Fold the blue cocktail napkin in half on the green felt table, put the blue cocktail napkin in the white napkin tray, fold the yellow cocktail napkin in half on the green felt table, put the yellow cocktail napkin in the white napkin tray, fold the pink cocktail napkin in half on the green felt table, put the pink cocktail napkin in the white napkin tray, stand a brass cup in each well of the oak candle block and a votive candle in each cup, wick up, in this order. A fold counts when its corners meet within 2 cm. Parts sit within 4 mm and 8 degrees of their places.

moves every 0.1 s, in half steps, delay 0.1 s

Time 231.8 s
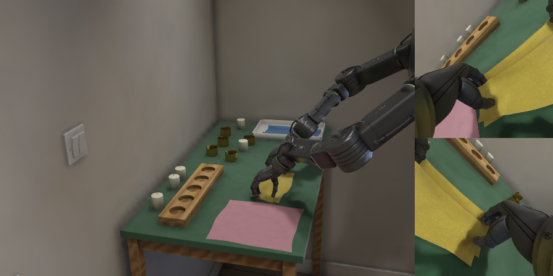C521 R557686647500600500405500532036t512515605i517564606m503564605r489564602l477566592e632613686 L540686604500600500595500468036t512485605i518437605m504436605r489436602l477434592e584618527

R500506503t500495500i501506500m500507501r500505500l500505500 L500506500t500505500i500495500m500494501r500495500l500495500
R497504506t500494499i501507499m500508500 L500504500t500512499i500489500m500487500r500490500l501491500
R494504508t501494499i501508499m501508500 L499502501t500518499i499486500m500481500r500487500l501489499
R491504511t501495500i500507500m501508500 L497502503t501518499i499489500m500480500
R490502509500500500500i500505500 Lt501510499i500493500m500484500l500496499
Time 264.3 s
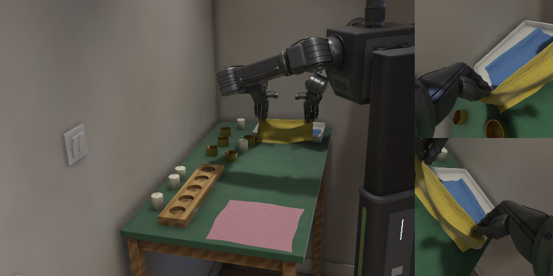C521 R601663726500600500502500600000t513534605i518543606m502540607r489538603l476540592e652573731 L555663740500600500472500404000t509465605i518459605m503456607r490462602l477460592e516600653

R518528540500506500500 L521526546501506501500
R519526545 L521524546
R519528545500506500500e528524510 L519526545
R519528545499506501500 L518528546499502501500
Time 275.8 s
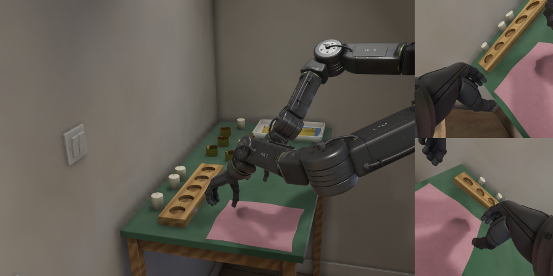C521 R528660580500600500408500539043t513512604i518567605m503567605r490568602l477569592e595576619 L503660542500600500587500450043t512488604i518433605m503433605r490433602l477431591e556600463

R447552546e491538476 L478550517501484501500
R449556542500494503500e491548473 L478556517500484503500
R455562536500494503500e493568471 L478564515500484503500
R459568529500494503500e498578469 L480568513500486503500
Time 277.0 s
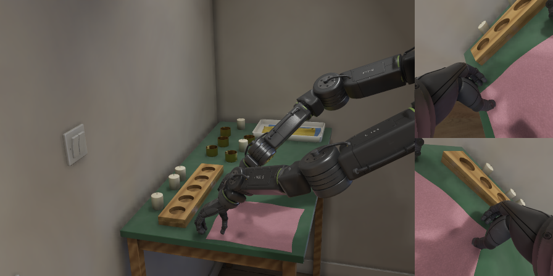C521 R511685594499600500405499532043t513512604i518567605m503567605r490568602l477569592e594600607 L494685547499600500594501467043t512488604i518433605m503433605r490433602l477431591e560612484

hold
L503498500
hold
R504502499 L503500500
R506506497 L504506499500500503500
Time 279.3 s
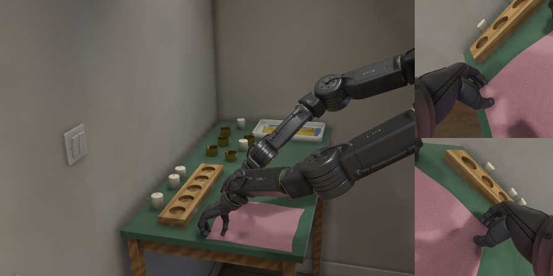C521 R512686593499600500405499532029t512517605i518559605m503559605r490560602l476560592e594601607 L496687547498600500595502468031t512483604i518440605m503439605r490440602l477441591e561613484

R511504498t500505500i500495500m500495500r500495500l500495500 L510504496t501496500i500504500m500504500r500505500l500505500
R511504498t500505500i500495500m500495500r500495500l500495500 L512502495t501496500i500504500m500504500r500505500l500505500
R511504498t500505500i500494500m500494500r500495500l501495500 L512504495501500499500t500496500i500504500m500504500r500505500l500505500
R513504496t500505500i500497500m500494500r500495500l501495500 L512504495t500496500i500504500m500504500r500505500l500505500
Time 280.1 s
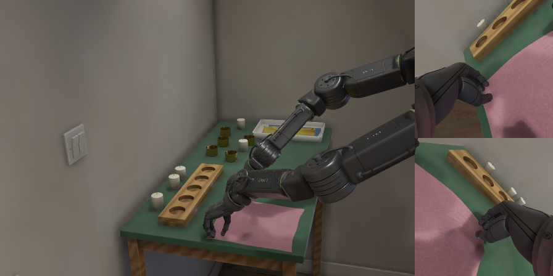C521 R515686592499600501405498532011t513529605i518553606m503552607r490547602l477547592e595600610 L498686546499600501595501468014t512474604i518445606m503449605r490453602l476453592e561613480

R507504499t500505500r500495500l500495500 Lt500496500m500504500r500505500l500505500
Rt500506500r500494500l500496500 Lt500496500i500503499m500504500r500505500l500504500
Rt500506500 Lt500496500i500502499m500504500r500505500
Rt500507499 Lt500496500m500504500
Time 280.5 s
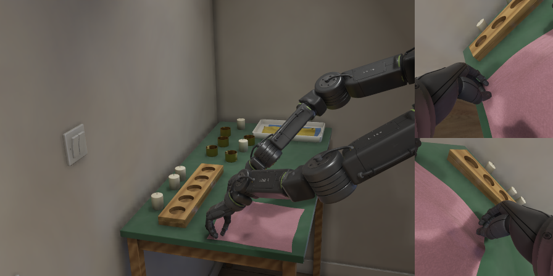C521 R516686592499600501405499532005t513534605i518553606m503550605r489541603l476541592e595600610 L499687546499600500595501468008t512469604i518443606m503454605r490459602l477459592e561613480

Rt501514495i500493498m500496499r500506500l500506500 Lt500495500i500501500m500505500
Rt503527488i499485495m500492497r500505500l500505500 Lt500495500m500505500
Rt504533481i499481493m500490496 Lt500494500m500505500
Rt504527484 Lt501492498i499503499m500502499r500495500l500497500
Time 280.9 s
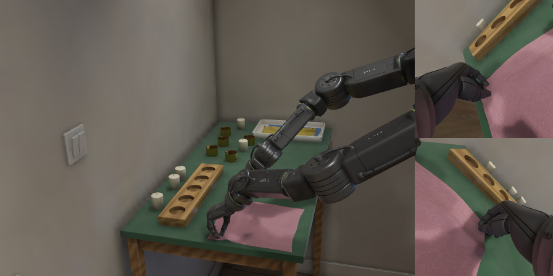C521 R516687592499600501405499532000t513543603i518549605m503547605r489543602l476544592e595601610 L499686546499600500595501467003t512467605i518444605m503458606r490462602l477460592e561613480

Ri498485494m501493497 Lt502479491i499511497m501506497r500497500
Rt504518488 Lt504469484i499518494m501510495r500499500l500499500
Rt504514491 Lt504469483i499516494m501510495
Lt503475485
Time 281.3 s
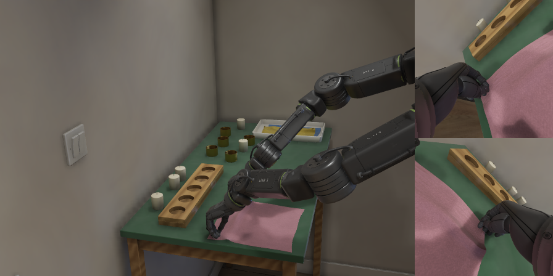C521 R515687592499600501405499532000t511555598i517544603m503544603r489544602l476545592e595601610 L499687546499600500595501467000t514456602i517449604m504461605r490459602l477458592e561613480

L504502499
R503492500t504507495i500494497m501499499r500503500l500503501 L501496499t503484491i500512496m500502498r499496501l499497501
R500484500t503484504i500508501m500510501r500510501l499511501 L500488497t501507500i501500499m499491501r499485502l498487502
R500476500t501463507i500516503m500520502r500519500l500519501 L500480497t500527503i501488500m499473502r499477501l500476501
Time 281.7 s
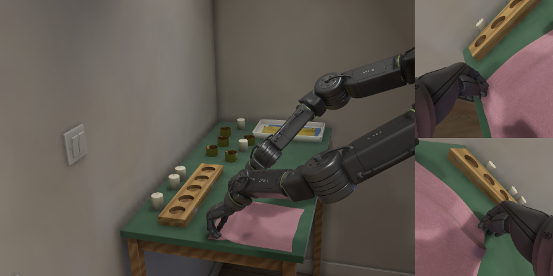C521 R516687592499600501405499532000t511554598i517544603m503544603r489544602l476546592e595600610 L499687546499600500595501467000t513453602i516448605m504463604r490459602l476458592e561613480

R503470500t500458507i501520503m500518502r500521500l501519499 L501472499t499534503i501486500m499471503r500478499
R506470500t500462507m500515502r500514499 L503472500t499529502m500481500r501486498
R506472500t502478501i500513500m501509500l501507499 L503472500m501492499r501493499l501494499
R507478499t501492500 L503478500l501496499
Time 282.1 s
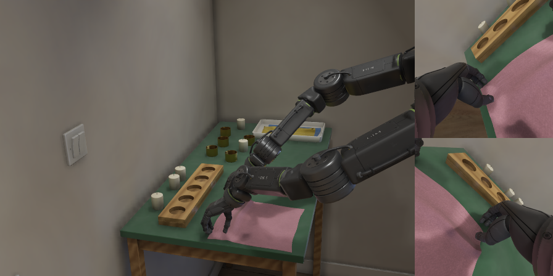C521 R515683592499600501405499532030t512519605i518562606m503562605r489566603l477566592e596598612 L499683546500600500595500468035t513483605i518435605m503436606r489435603l476435593e560612478

R506482497r500501500 L503482500m500498500r500499500
R504488499 L501488499
hold
hold
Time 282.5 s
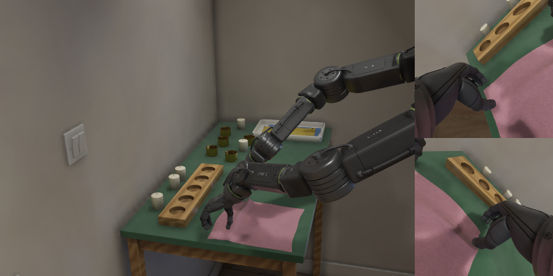C521 R516680592499600501405499532043t512511605i518567605m504567605r489568602l477569592e596596614 L499680546500600500595500468043t513488604i518433605m503433605r489433602l477431592e559611477

hold
Lt500496500i500497500m500497500r500497500l500497500
Lt502483500i499491500m500487500r500487500l501493499
Lt501484501i499495501m500486501r500487500l501489497
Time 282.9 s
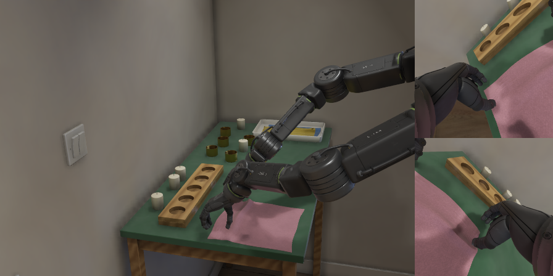C521 R516680592499600501405499532044t512511605i518567605m504568605r489568602l477569592e596596614 L498680546500600500595500468043t513487604i518432605m503431605r489431602l477429592e559611477

Lt501486500i499497501m500486500r500489499l500489496
Li500498501m500489500r500492500l499490496
Li500497500m500493499r500494500l499493497
Li500496500r500495500l499496498
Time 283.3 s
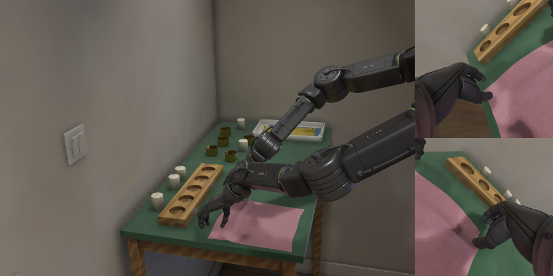C521 R516680592499600501405499532044t512511605i518567605m504568605r489568602l477569592e596596614 L498680546500600500595500468038t514470605i517425606m503414606r489416602l477416588e559611477

Li500496500r500496500
hold
Li500497500r500499500
Li500497500
Li500497500
Li500496499
Li500495499
Rt502514500i500509500m500513500r500513500l501505499
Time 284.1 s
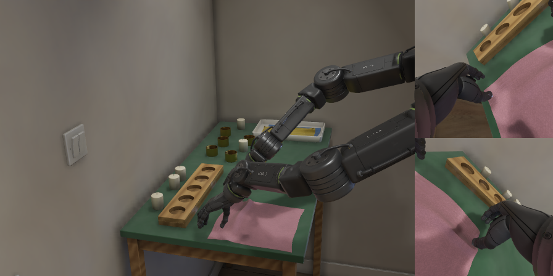C521 R516680592499600501405499532044t512511605i518567605m504568605r489568602l477569592e596596614 L498680546500600500595500468043t514470605i517417606m503412605r489411602l476413586e559611477

Rt502517501i499505501m500514501l501511497 Li500497499
Rt502517500i499504501m500514500r500512499
Ri500502501m500511500r500508499l500508497
Ri500504500r500506500l499505498
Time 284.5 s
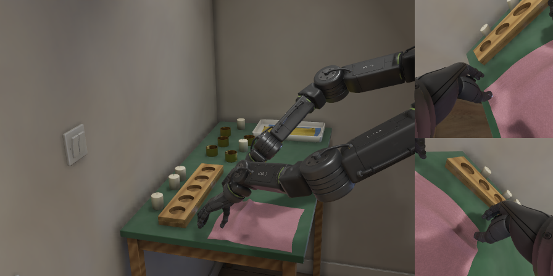C521 R516680592499600501405499532039t514526605i517573606m504581606r489580602l478579590e596596614 L498680546500600500595500468044t514470605i517415605m503412605r489411602l476413586e559611477

Ri500505500r500504500l499504499
Ri500504500r500504500
Ri500503500l500503499
Ri500504500l500503498
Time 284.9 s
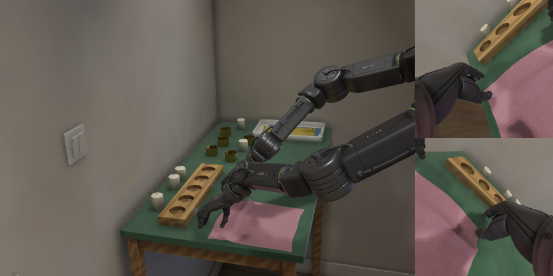C521 R516680592499600501405499532040t515531605i517579606m504588606r489587602l477584588e596596614 L498680546500600500595500468043t514470605i517416606m503412605r489411602l476413586e559611477

Ri500504500
Ri500505499
Ri500505499l499502499
hold
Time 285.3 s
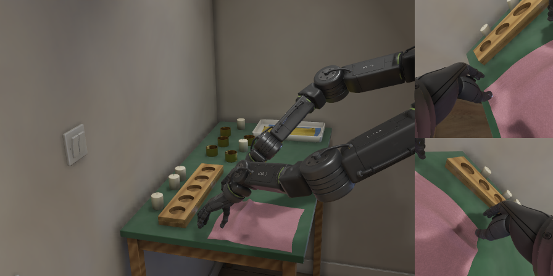C521 R516680592499600501405499532043t515531605i517585606m504588606r489588602l477585587e596596614 L498680546500600500595500468043t514470605i517416606m503412605r489411602l476413586e559611477

hold
R506504497 L504504499501500501500
R509512495 L506512497
R513522493499500501500 L507520496
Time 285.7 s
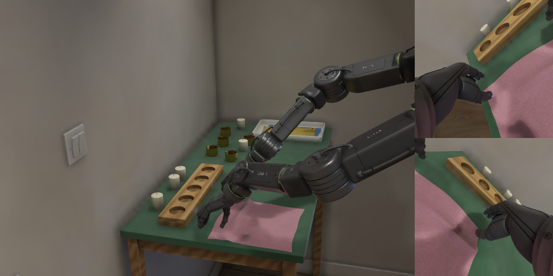C521 R516680592499600501405499532045t515531605i517588605m504588606r489588602l476586587e596596614 L499680546499600500595501468044t514470605i517415606m503412605r489411602l476413586e559611477

R514526492 L507526496500500503500
R514524492 L507524496
R512520492 L509520498
R509512495501500501500
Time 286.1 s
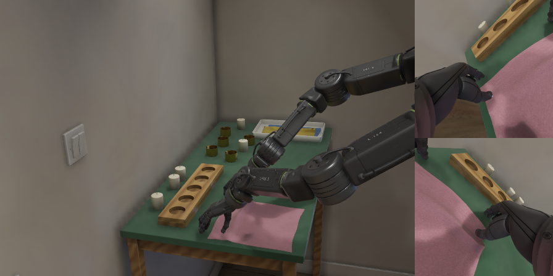C521 R518684591499600500405499532045t515531605i517588605m504588606r489588602l476586587e597599613 L499685545498600501595502468044t514470605i517415606m503412605r489411602l476413586e560613477

L504504499
hold
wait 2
R503500500 L501500499
R503504500 L501502499
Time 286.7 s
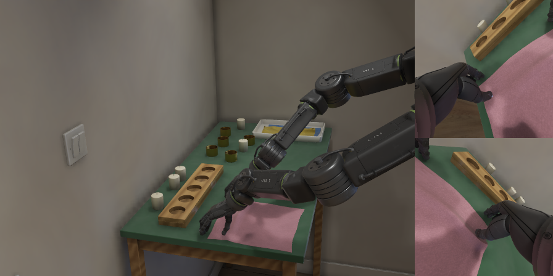C521 R518686590498600501405498532045t515531605i517588605m504588606r489588602l476586587e597600613 L500686545498600500595502468044t514470605i517415606m503412605r489411602l476413586e561614478

R503506500 L503504500
R501508499 L503506500
R501506499 L503506500
R503508500 L501508499
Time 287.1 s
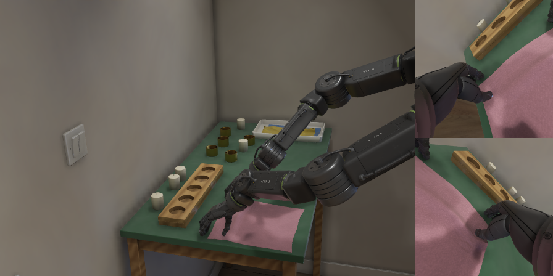C521 R518686590498600501405498532045t514530605i517588605m504588606r489588602l476586587e597600613 L500686545498600500595502468044t514470605i517415605m503412605r489411602l476413586e561614478

hold
hold
R500506500t501501499 L500506500
Rt500499499
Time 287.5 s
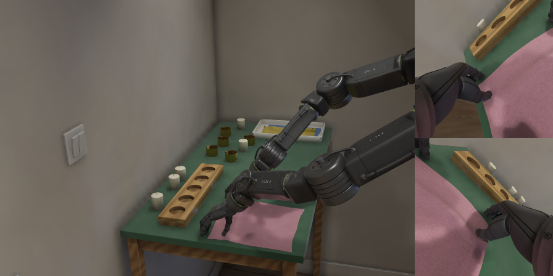C521 R519687590498600500405498532044t514532604i517588605m504588606r489588602l476586587e597601612 L500687545498600501595502468043t514469604i517414605m503412605r489411602l476413586e561614479

Rt500497499
Rt501500499
Rt500500501 L501506499
Lt501498499
Rt501501501 Lt501500500
Rt501503501
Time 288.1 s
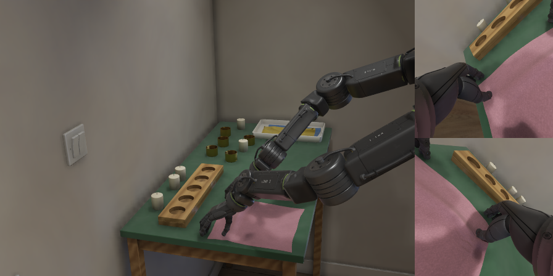C521 R519687590498600500405498532044t514531604i517588605m504588606r489588602l476586587e597601612 L500687545498600501595502468044t514469604i517414605m503412605r489411602l476413586e561614479

Rt502505499
Rt502507498
R499506501500500497500t502505498 L500506500499500499500
R499506501t502502499
Rt501502499
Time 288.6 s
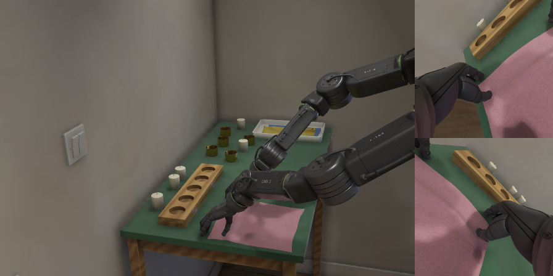C521 R519687590499600500405499532043t514533604i517588605m504588606r489588602l476586587e597601612 L500687545499600500595501468043t514469604i517414605m503412605r489411602l476413586e561614479

Rt501500500
hold
Rt500499501m500501500
Rt501501500
Rt501503499
hold
Li501498499m500512500r500508501l500508504
Rt502502498 Li501509503m500514501r499514502l497510505
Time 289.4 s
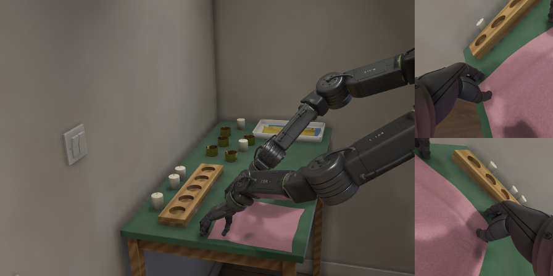C521 R519687590500600500405500532044t514532604i517588605m504589605r489588602l476586587e597601612 L500687545499600500595501468044t514469604i517414605m503412605r489411602l476413586e561614479

Rt501501500m500499500 Li502514503m499511501r498514502l497512505
Rt501500501 Li501514503m499509502r499514501l498509503
Rt499498502m499499500 Li500514501m499508501r500514500
Rm499500500 Li499514500m499508501r501513499l501505501
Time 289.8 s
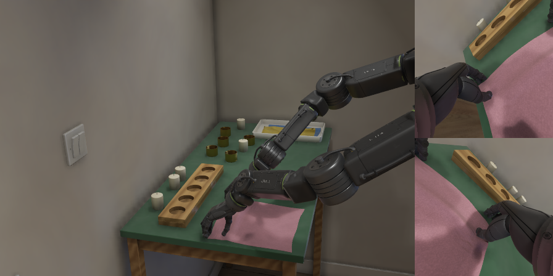C521 R518687590499600500405499532042t515533603i517588605m503588605r489588602l476586587e597601612 L500687545499600500595501468032t514470604i519426608m503424606r488427604l473426592e561614479

R501506501500500500500 Li499512500m499509501r501512499l501505501
Rt500498501m500501500 Li500507500m499509501r501511498
Rm501501500 Li501502500r501510498l501503500
Li501501500m500509500
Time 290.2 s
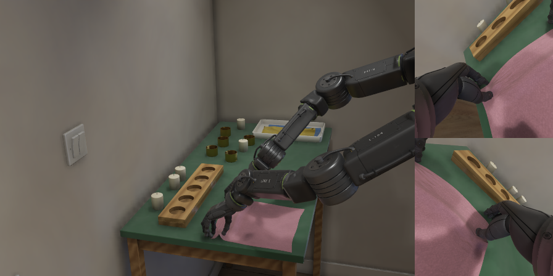C521 R518687590499600500405499532043t515533604i517588605m503588605r489588602l476586587e597601612 L499686546498600501594502467025t515471605i518440609m502426608r489443603l474432593e561614479

R503506500 Li500501500l501502500
Lr500501500l501503500
hold
Ll500503500
Lt497499500i500515498m502506498r500502500l501496499
L506508495500498497500t497497500i499521495m502508497r500505500l501498499
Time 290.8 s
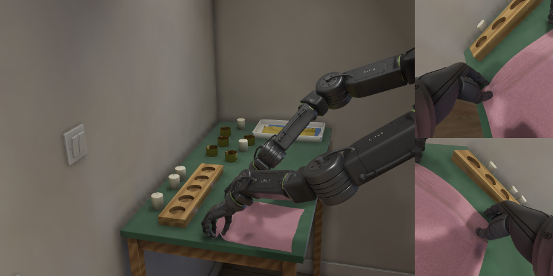C521 R518687590499600500405499532043t515533604i517588605m504589605r489588602l476586587e597601612 L499686546497600501594503467024t515470605i519441609m502427608r490450602l476437593e561614479

L506508495501498499500t498496500
L509508495501498501500t499496500m500507499r500505500l501502499
L506506495t499500500i499504499r500505500l500503499
Lm500505500r500505500l500504500
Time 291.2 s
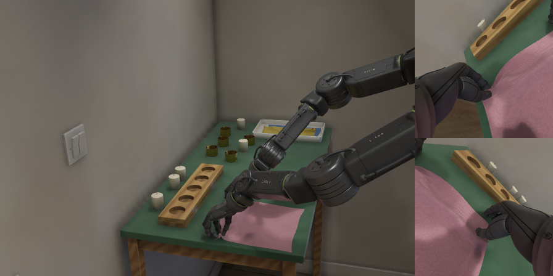C521 R518687590499600500405499532042t515533604i517588605m504589605r489588602l476586587e597601612 L500686545497600501595503468010t514468605i519454606m504435605r489455602l477435592e561614478

Li499504499m500505500r500505500l500505500
Lm500505500r500504500l500506500
Lm500505500l500505500
Lm500505500l500505500
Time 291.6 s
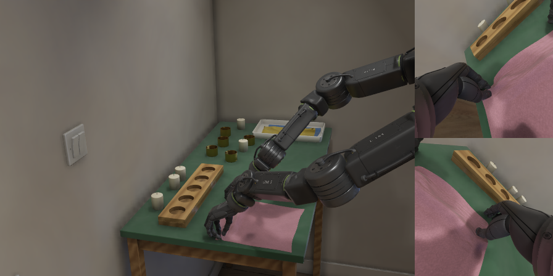C521 R518687590499600500405499532042t515533604i517588605m504589605r489588602l476586587e597601612 L500687545497600502595504468007t514468605i518454607m503442605r489460602l477441592e562615478

Lm500505500l500505500
Lm500505500l500505500
Lm500505500l500505500
Lm500505500l500505500
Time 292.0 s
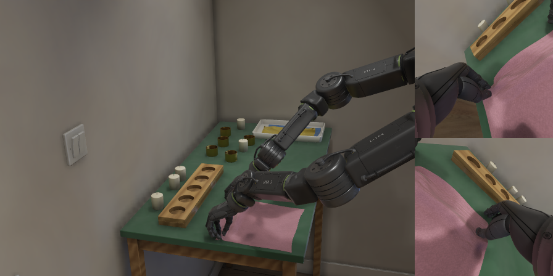C521 R518687590499600500405499532042t515533604i517588605m504589605r489588602l476586587e597601612 L500687545497600502595503468004t514468605i518454607m503448605r489462602l476447592e562615478

Lm500505500l501505500
Lm500505500l501506500
Lm500506500l501506500
Lt499501500m500506500l500505500
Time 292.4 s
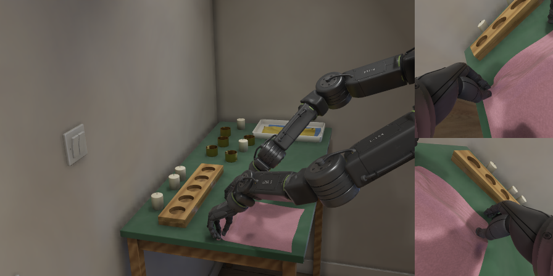C521 R518687590499600500405499532042t515533604i517588605m504589605r489588602l476586587e597601612 L500686545497600502595504468001t514468605i518454606m503453606r489462602l477453592e562615478

L503506497500500500500t500494498i500507497m500503498l500505500
Lt501481493i499514495m500506497
Lt503471485i498519491m501508495
Lt503469483i496521490m501507496
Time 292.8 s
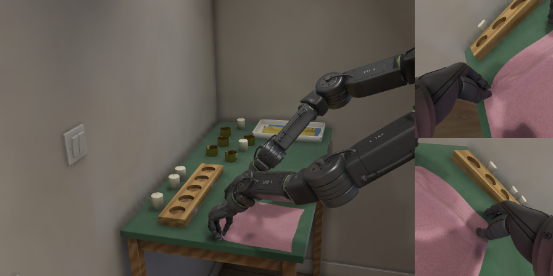C521 R518687590499600500405499532042t515533604i517588605m504589605r489588602l476586587e597601612 L500687545497600502595504468000t514467604i519456606m503457605r489462602l476459592e562615478

hold
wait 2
R501506499501500501500 Lm500507496
R500506497
hold
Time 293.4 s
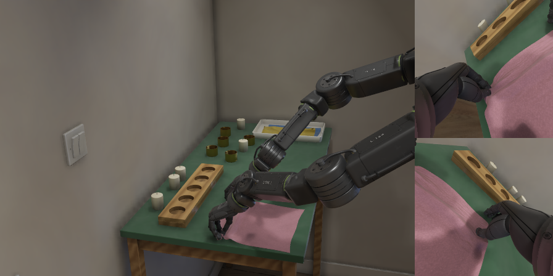C521 R518687590499600500405499532042t515533604i517588605m504589605r489588602l476586587e597601612 L500687545497600502595504468000t514465604i519456606m504457605r489462602l477460592e562615478

hold
R501506499
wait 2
Ri500499500m500492500r500494500l500494503
Ri501491502m500486501r500486502l498492504
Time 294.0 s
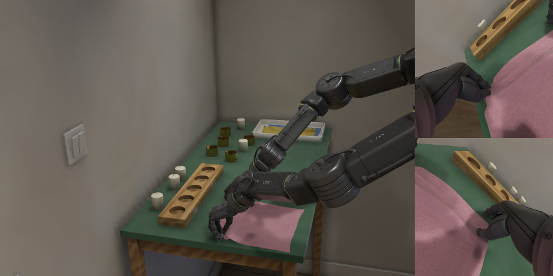C521 R518687590499600500405499532042t514533604i517588605m504589605r489588602l476586587e597601612 L500687545497600502595504468000t514465604i519457606m503458604r489462602l477460592e562615478

Ri501486503m499487501r499486502l497488505
Ri501486502m499490501r498486501l497492503
Ri501486501m499491501r499487500l498496501
Ri500486500m498491501r500488499
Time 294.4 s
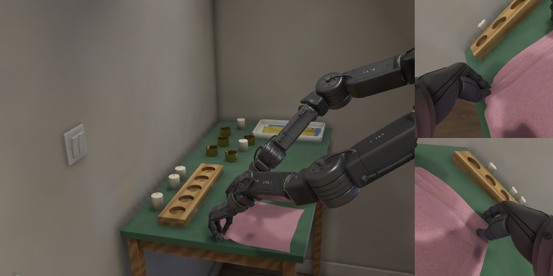C521 R518686590498600501405498532029t514532604i519573607m503576606r488571604l474572593e597601612 L500687545497600502595504468000t514465604i519457606m503458604r489462602l477460592e562615478

Ri499486499m498491501r501489499
Ri499487499m498491501r501490499l499503499
Ri499487497m499490500r501491500
Ri499489498r501492499
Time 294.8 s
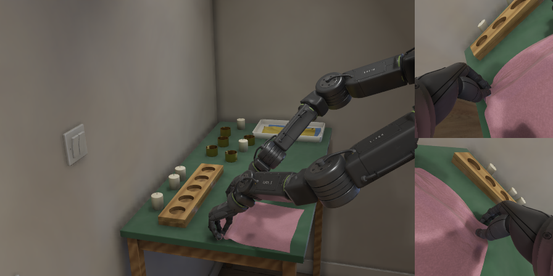C521 R518686590498600501405497532021t514531605i518556607m501574607r489557603l474570593e596601612 L500687545497600502595504468000t514465604i519457606m503458604r489462602l477460592e562615478

Ri500494499
Ri500499500
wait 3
R507508502499502499500t498503500i500497501m502495498r500497500l503501499
R510506502500502500500t498504500i500496500m502494498r500496500l503500499
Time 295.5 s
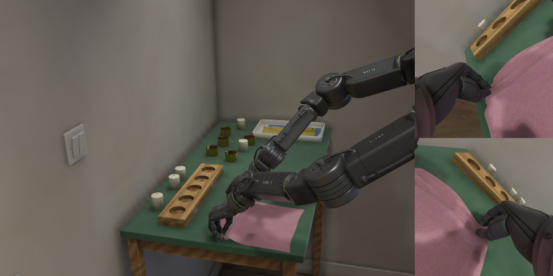C521 R518686590497600501405497532018t515531605i518550605m501574607r489551602l474571593e597601612 L500687545497600502595504468000t514465604i519457606m503458604r489462602l477460592e562615478

R510506502501502501500t498505500i500494500m502494498r500496500l502500499
Rt498504500i500493499m501494499r500495500l500502498
R506506503501500501500t498505500r500495500l500503498
Rt498506499i500497499m500495500r500495500l500503498
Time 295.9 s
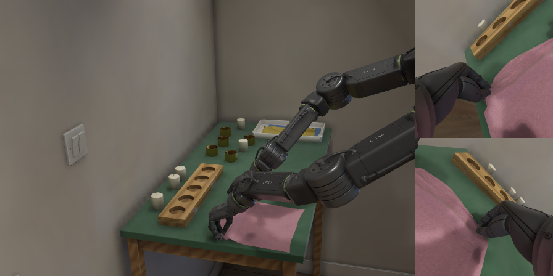C521 R518686589496600501406496533010t515534605i518548607m503566605r490546602l477568594e597601612 L500687545497600502595504468000t514465604i519457606m503458604r489462602l477460592e562615478

Rm500495500r500495500l500508498
R504506502500500500500r500495500
Rm500495500
R503506503m500495500
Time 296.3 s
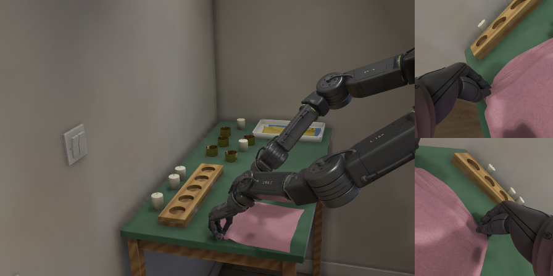C521 R519686589496600501406496533006t515536606i518549607m503560605r489540602l476573592e597601613 L500687545497600502595504468000t514465604i519457606m503458604r489462602l477460592e562615478

Rm500495500
Rm500495500
Rm500495500
Rm500495500
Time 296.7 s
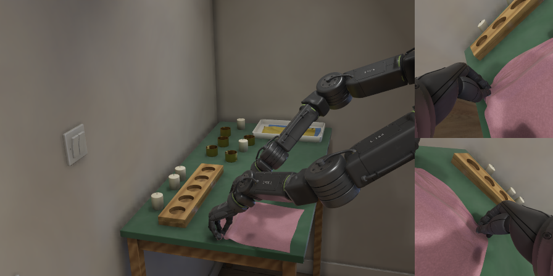C521 R519686589496600501406496533003t515536606i518549607m503554605r490538602l477576592e597601613 L500687545497600502595504468000t514465604i519457606m503458604r489462602l477460592e562615478

Rm500495500
Rm500495500
Rm500495500
Rm500495500
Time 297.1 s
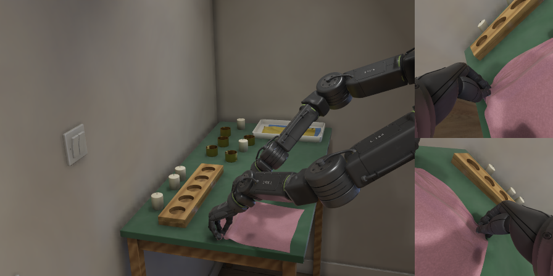C521 R519686589496600501406496533000t515536606i518549607m503548605r490538602l477576592e597601613 L500687545497600502595504468000t514465604i519457606m503458604r489462602l477460592e562615478

Rm500494500
Rm500494499
Rm500493499
Rt498510497i499492498m500496498
